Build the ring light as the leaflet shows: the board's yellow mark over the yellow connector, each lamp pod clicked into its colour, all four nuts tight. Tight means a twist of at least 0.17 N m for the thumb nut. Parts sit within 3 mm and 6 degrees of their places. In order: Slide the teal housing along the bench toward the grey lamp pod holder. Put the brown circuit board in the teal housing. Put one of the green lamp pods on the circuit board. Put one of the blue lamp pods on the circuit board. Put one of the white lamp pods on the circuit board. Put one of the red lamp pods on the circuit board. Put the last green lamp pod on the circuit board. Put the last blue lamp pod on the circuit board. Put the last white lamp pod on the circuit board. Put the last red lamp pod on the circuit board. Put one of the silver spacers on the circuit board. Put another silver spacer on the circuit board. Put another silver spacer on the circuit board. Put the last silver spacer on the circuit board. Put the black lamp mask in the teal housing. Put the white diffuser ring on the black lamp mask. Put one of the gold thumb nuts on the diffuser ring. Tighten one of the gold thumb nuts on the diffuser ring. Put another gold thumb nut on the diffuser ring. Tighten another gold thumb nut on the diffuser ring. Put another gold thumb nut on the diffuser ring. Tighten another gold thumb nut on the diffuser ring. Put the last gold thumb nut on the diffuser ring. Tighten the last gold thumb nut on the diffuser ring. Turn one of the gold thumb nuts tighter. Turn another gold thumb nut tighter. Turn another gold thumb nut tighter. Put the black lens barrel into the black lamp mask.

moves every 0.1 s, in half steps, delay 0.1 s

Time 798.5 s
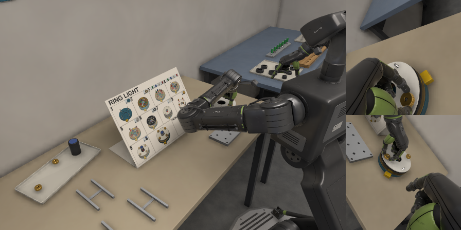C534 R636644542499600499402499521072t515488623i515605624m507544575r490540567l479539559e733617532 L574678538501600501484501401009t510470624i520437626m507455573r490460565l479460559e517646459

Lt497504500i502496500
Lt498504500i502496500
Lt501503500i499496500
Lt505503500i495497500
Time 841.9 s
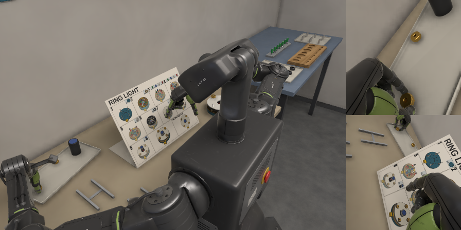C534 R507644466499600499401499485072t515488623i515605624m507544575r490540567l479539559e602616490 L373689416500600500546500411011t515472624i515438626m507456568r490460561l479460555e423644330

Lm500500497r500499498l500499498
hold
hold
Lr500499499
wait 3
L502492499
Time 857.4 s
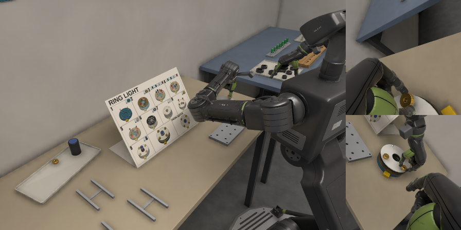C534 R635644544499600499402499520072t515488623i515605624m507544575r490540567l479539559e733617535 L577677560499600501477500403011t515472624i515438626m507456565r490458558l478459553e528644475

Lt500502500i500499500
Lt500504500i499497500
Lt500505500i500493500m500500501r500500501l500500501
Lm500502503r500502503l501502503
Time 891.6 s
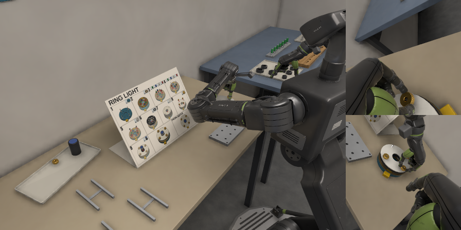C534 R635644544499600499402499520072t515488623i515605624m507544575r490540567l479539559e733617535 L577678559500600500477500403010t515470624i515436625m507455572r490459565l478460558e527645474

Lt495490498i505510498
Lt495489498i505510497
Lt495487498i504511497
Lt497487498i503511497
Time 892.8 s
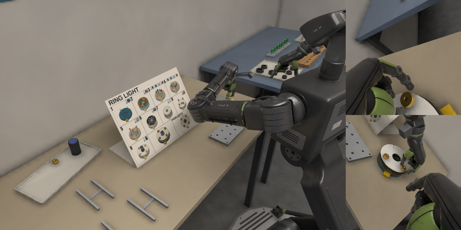C534 R635644544499600499402499520072t515488623i515605624m507544575r490540567l479539559e733617535 L577678559500600500477500403010t503470624i527435625m507455572r490459565l478460558e527645474

Lt511502500i490499500
Lt506495499i497505499
Lt502490499i500511499
Lt501489498i501512498
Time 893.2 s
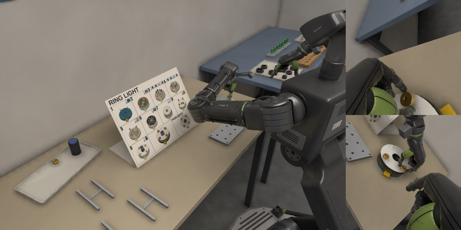C534 R635644544499600499402499520072t515488623i515605624m507544575r490540567l479539559e733617535 L577678559500600500477500403012t516472624i515434625m507455572r490459565l478460558e527645474

Lt498491498
Lt497492498i502509498
Lt496491498i503509497
Lt496490498i505509497
Lt495489498i505510497
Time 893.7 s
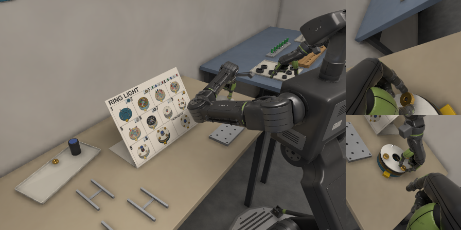C534 R635644544499600499402499520072t515488623i515605624m507544575r490540567l479539559e733617535 L577678559500600500477500403010t514470624i516436625m507455572r490459565l478460558e527645474

Lt495488498i505510498
Lt496487498i504511498
Lt498487499i503511498
Li501510498
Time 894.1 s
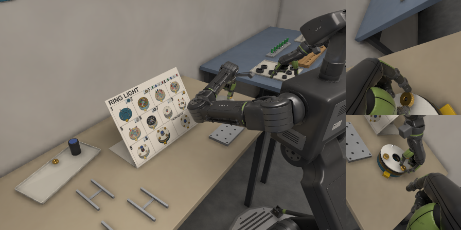C534 R635644544499600499402499520072t515488623i515605624m507544575r490540567l479539559e733617535 L577678559500600500477500403006t506468624i524439625m507455572r490459565l478460558e527645474

Lt496498500i503500500
Lt495501499i505497500
Lt496502499i503495500
Lt502505500i497493500
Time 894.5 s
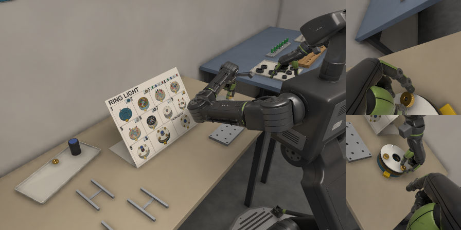C534 R635644544499600499402499520072t515488623i515605624m507544575r490540567l479539559e733617535 L577678559500600500477500403003t500466625i530441625m507455572r490459565l478460558e527644474

Lt511508500i490492500
Lt516507500i485493500
Lt513504500i488497500
Lt508498499i494503499
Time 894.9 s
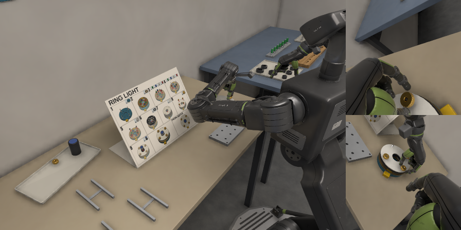C534 R635644544499600499402499520072t515488623i515605624m507544575r490540567l479539559e733617535 L577678559500600500477500403014t509473625i521432625m507455572r490459565l478460558e527645474

Lt503492499i499509499
Lt501489498i501512498
Lt498491499
hold
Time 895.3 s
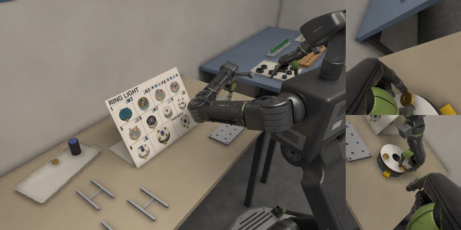C534 R635644544499600499402499520072t515488623i515605624m507544575r490540567l479539559e733617535 L577678559500600500477500403010t516470624i515436625m507455572r490459565l478460558e527645474

Lt497491498i503509498
Lt496491498i505509498
Lt495490498i506510498
Lt495489498i505510497
Lt496487498i504511497
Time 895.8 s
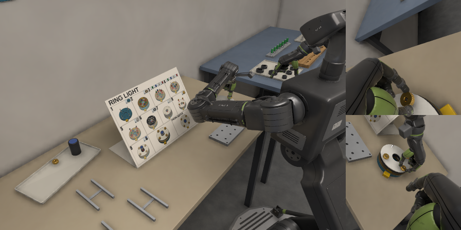C534 R635644544499600499402499520072t515488623i515605624m507544575r490540567l479539559e733617535 L577678559500600500477500403009t511470625i520437625m507455572r490459565l478460558e527645474

Lt497487498i502511497
Lt499487498
Lt496497500i503501501
Lt495500500i505498501
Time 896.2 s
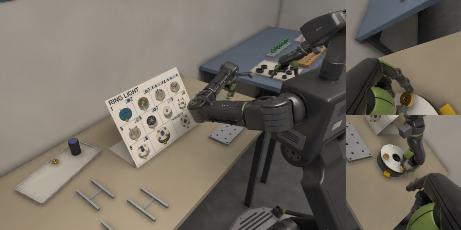C534 R635644544499600499402499520072t515488623i515605624m507544575r490540567l479539559e733617535 L577678559500600500477500403003t503466625i526441625m507455572r490459565l478460558e527645474

Lt495501500i504497500
Lt500504500i500495500
Lt508507500i493492500
Lt515508500i487492500
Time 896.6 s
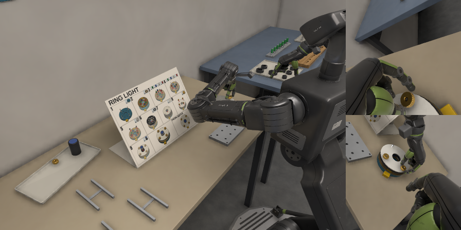C534 R635645544499600499402499520072t515488623i515605624m507544575r490540567l479539559e733617535 L577678560500600500477500403006t498468625i530439625m507455572r490459565l478460558e527645474

Lt515506499i486495500
L499500497t510500499i491501500
Lt504494499i497507499
L499498497t501489498i501511498
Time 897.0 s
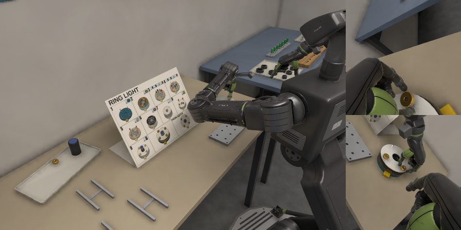C534 R635644544499600499402499520072t515488623i515605624m507544575r490540567l479539559e733617535 L577678559500600500477500403016t515474624i515431626m507455572r490459565l478460558e527645474

Lt499490498i502510498
Lt498491498i501509498
Lt497492498i502509498
Lt496491498i503509497
Lt495490498i505510497
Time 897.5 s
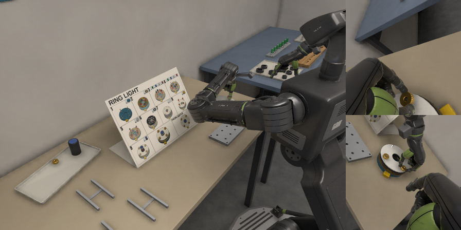C534 R635644544499600499402499520072t515488623i515605624m507544575r490540567l479539559e733617535 L577678559500600500477500403010t515470624i516436625m507455572r490459565l478460558e527645474

Lt495489498i505510497
Lt496488499i505511498
Lt497487499i504511498
Lt499487499i502511498
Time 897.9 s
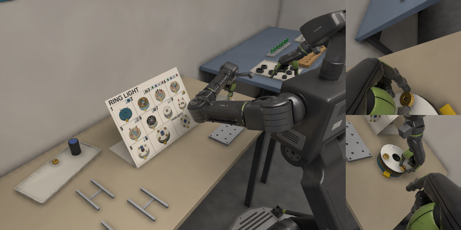C534 R635644544499600499402499520072t515488623i515605624m507544575r490540567l479539559e733617535 L577678559500600500477500403007t507469625i523438625m507455572r490459565l478460558e527645474

Lt496496499i503502500
Lt495499499i503499500
Lt495501499i505497500
Lt498502500i502496500
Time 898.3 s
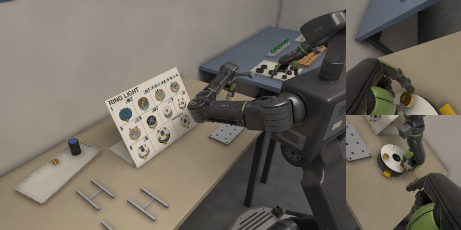C534 R635644544499600499402499520072t515488623i515605624m507544575r490540567l479539559e733617535 L577678559500600500477500403003t501466625i529441625m507455572r490459565l478460558e527645474

Lt505506500i496493500
Lt512508500i488492500
Lt516507500i485494500
Lt512503500i489498500
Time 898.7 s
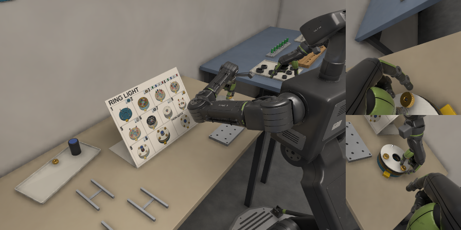C534 R635644544499600499402499520072t515488623i515605624m507544575r490540567l479539559e733617535 L577678559500600500477500403011t505471625i526434625m507455572r490459565l478460558e527645474

Lt506497499i495504499
Lt502491498i500510498
Lt501489498i501512498
Lt498491499
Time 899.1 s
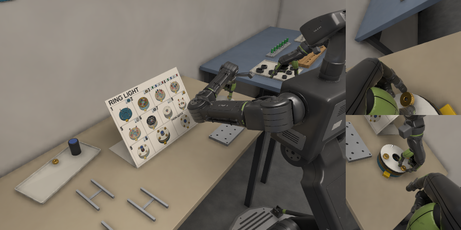C534 R635644544499600499402499520072t515488623i515605624m507544575r490540567l479539559e733617535 L577678559500600500477500403011t516471624i515435625m507455572r490459565l478460558e527645474

Li502509498
Lt496491498i503509498
Lt496491498i505509498
Lt495490498i505510497
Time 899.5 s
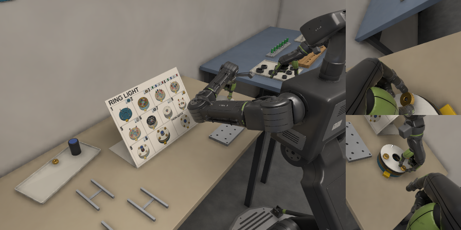C534 R635644544499600499402499520072t515488623i515605624m507544575r490540567l479539559e733617535 L577678559500600500477500403009t513470625i517436625m507455572r490459565l478460558e527645474

Lt495488498i505511497
Lt496487498i504511497
Lt498487498i503511497
Li501510498
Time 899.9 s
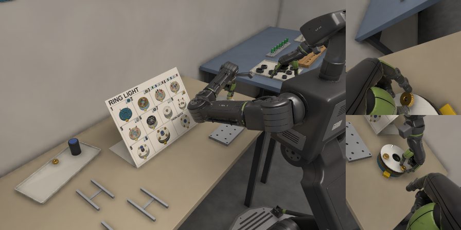C534 R635644544499600499402499520072t515488623i515605624m507544575r490540567l479539559e733617535 L577678559500600500477500403005t505468625i525440625m507455572r490459565l478460558e527645474

Lt496497500i503500501
Lt495501500i504497501
Lt496502500i504496500
Lt501505500i499494500
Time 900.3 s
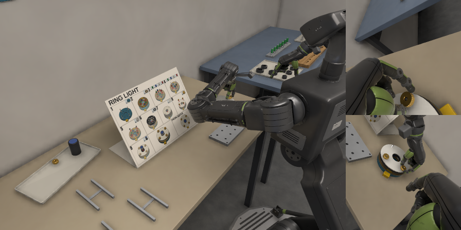C534 R635644544499600499402499520072t515488623i515605624m507544575r490540567l479539559e733617535 L577678559500600500477500403004t499466625i530440626m507455572r490459565l478460558e527645474

Lt509508500i491492500
Lt515508500i485493500
L499498497t515505500i487496500
Lt509499499i493502499
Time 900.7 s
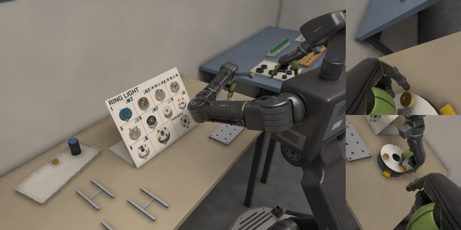C534 R635644544499600499402499520072t515488623i515605624m507544575r490540567l479539559e733617535 L577678559500600500477500403016t510474625i519432626m507455572r490459565l478460558e527645474

Lt503493499i498507499
Lt501489498i501511498
Lt498490498i501510498
hold
Lt497491498i502509498
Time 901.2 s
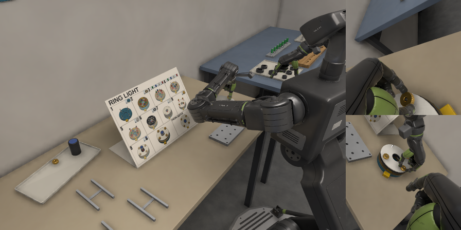C534 R635644544499600499402499520072t515488623i515605624m507544575r490540567l479539559e733617535 L577678559500600500477500403010t515470624i515436625m507455572r490459565l478460558e527645474

Lt496491498i504509498
Lt495490498i505509498
Lt495488498i506510497
Lt496487498i505511497
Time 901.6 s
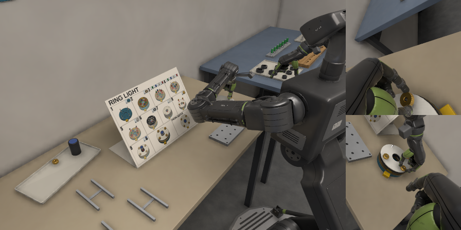C534 R635644544499600499402499520072t515488623i515605624m507544575r490540567l479539559e733617535 L577678559500600500477500403009t510470624i520437625m507455572r490459565l478460558e527645474

Lt497487499i503511498
Lt499487499i501510498
Lt496496499i503502500
Lt495499499i504498500
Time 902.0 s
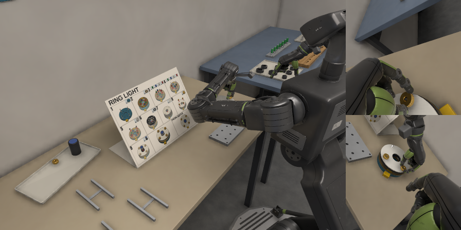C534 R635644544499600499402499520072t515488623i515605624m507544575r490540567l479539559e733617535 L577678559500600500477500403003t503466625i527442625m507455572r490459565l478460558e527645474

Lt495501499i504497500
Lt499503500i501495500
Lt506507500i495493500
Lt514508500i488492500
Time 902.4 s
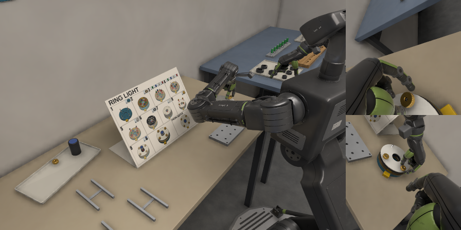C534 R635645544499600499402499520072t515488623i515605624m507544575r490540567l479539559e733617535 L577678560500600500477500403006t499468624i530438625m507455572r490459565l478460558e527645474

Lt516506500i486494500
Lt511502500i490499500
Lt505495499i496505499
Lt502490499i500510499
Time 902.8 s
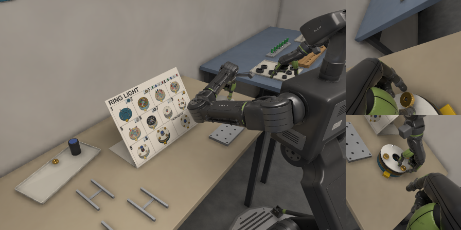C534 R635644544499600499402499520072t515488623i515605624m507544575r490540567l479539559e733617535 L577678559500600500477500403016t516474624i515432625m507455572r490459565l478460558e527645474

Lt501489498i501511498
L499498497t498491498
Lt497491498i502509498
Lt496491498i503509498
Lt496490498i505509498
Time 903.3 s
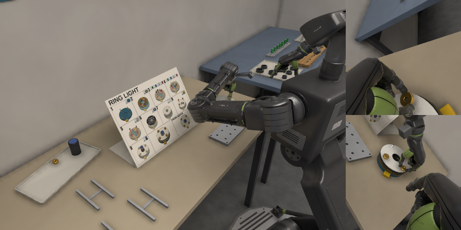C534 R635644544499600499402499520072t515488623i515605624m507544575r490540567l479539559e733617535 L577678559500600500477500403010t515470624i515436625m507455572r490459565l478460558e527645474

Lt495489498i505510498
Lt495488498i505511497
Lt496487498i503511497
Lt498487498i502511497
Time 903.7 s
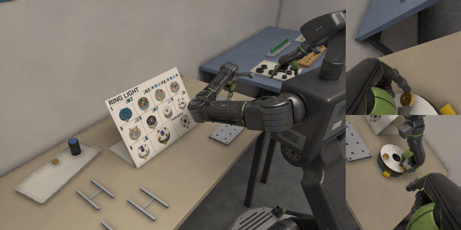C534 R635644544499600499402499520072t515488623i515605624m507544575r490540567l479539559e733617535 L577678559500600500477500403008t508469625i523438625m507455572r490459565l478460558e527645474

hold
Lt496498500i504500500
Lt495501500i505497501
Lt496502500i503496501
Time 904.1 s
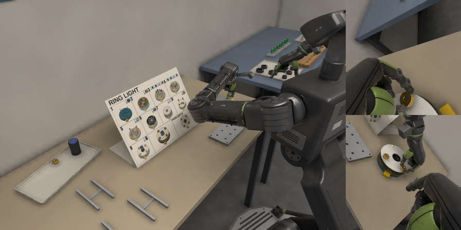C534 R635644544499600499402499520072t515488623i515605624m507544575r490540567l479539559e733617535 L577678559500600500477500403002t502466625i528442625m507455572r490459565l478460558e527645474

Lt503505500i498493500
Lt510507500i490492500
Lt516507500i486493500
Lt513504500i488497500
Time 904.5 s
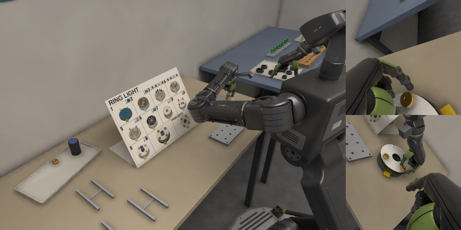C534 R635644544499600499402499520072t515488623i515605624m507544575r490540567l479539559e733617535 L577678559500600500477500403010t503470625i527435625m507455572r490459565l478460558e527645474

Lt508498499i494503499
Lt503492498i499508498
Lt501489498i501511498
Lt498491498i501509498
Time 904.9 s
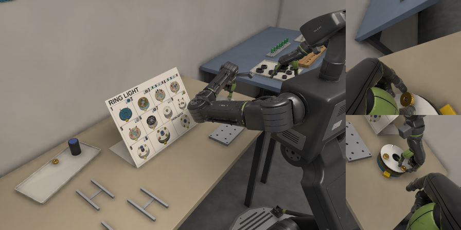C534 R635644544499600499402499520072t515488623i515605624m507544575r490540567l479539559e733617535 L577678559500600500477500403012t516471624i515435625m507455572r490459565l478460558e527645474

hold
Lt497491498i503509498
Lt496491498i504509498
Lt495490498i505510498
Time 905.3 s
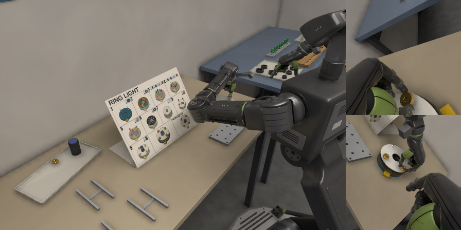C534 R635644544499600499402499520072t515488623i515605624m507544575r490540567l479539559e733617535 L577678559500600500477500403010t514470624i517436625m507455572r490459565l478460558e527645474

Lt495488499i505510498
Lt496487499i504511498
Lt497487498i502511497
Lt499487498i501510498
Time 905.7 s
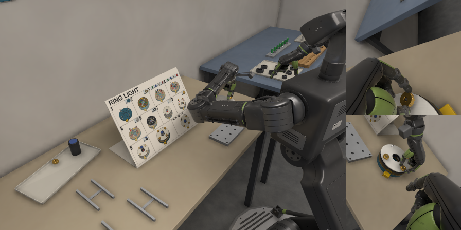C534 R635644544499600499402499520072t515488623i515605624m507544575r490540567l479539559e733617535 L577678559500600500477500403006t506468625i525440625m507455572r490459565l478460558e527645474

Lt496497499i503501500
Lt495500500i505498500
Li505496500
Lt500504500i500495500
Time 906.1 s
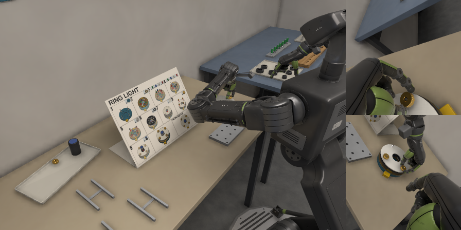C534 R635644544499600499402499520072t515488623i515605624m507544575r490540567l479539559e733617535 L577678559500600500477500403004t499467625i530441625m507455572r490459565l478460558e527645474

Lt508507500i493493500
Lt514508500i486493500
Lt515506499i486495500
Lt510500499i491500500
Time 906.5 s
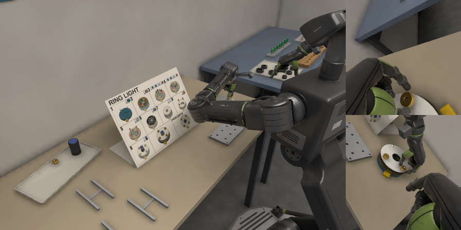C534 R635644544499600499402499520072t515488623i515605624m507544575r490540567l479539559e733617535 L577678559500600500477500403015t509473625i521432625m507455572r490459565l478460558e527645474

Lt504494499i497506499
Lt502490498i501511498
Lt499490498i502511498
L499498497
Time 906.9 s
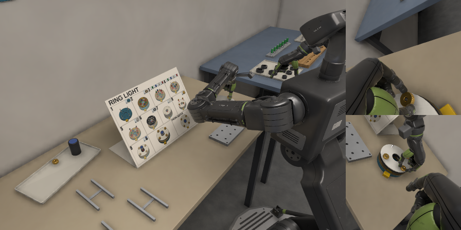C534 R635644544499600499402499520072t515488623i515605624m507544575r490540567l479539559e733617535 L577678559500600500477500403010t516470624i515436625m507455572r490459565l478460558e527645474

Lt498492498
Lt498491498
Lt497491498i502509497
Lt497491498i503509497
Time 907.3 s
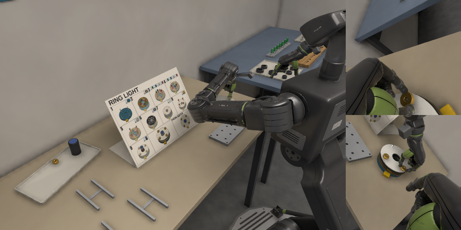C534 R635644544499600499402499520072t515488623i515605624m507544575r490540567l479539559e733617535 L577678559500600500477500403010t515470624i516436625m507455572r490459565l478460558e527645474

Lt497491498
Lt497490498i503509498
hold
Lt497499500i502500500
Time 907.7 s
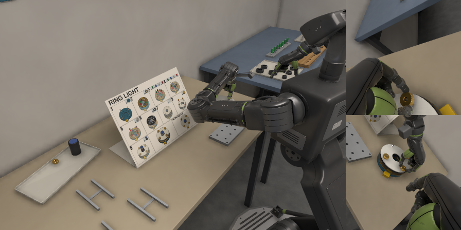C534 R635644544499600499402499520072t515488623i515605624m507544575r490540567l479539559e733617535 L577678559500600500477500403009t510470624i519437625m507455572r490459565l478460558e527645474

Lt498502500i502498500
Lt498504500i503496500
Li501496500
Lt502503500i497496500
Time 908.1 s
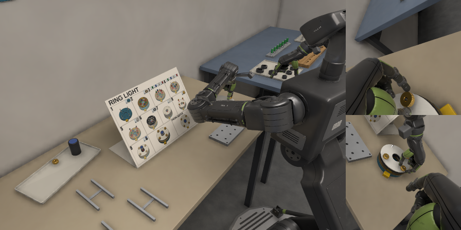C534 R635644544499600499402499520072t515488623i515605624m507544575r490540567l479539559e733617535 L577678559500600500477500403013t508472624i523434625m507455572r490459565l478460558e527645474

Lt506502500i494498500
Lt508501500i493499500
Lt506499500i495501500
Lt503495499i498505499
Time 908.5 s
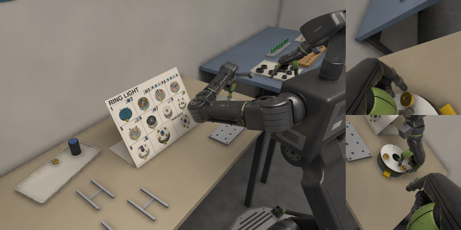C534 R635644544499600499402499520072t515488623i515605624m507544575r490540567l479539559e733617535 L577678559500600500477500403017t514475624i516431625m507455572r490459565l478460558e527645474

Lt502491499i501510499
Lt501489498i502511498
Lt498491498i501509498
Lt498492498i501509498
hold
Lt498492498
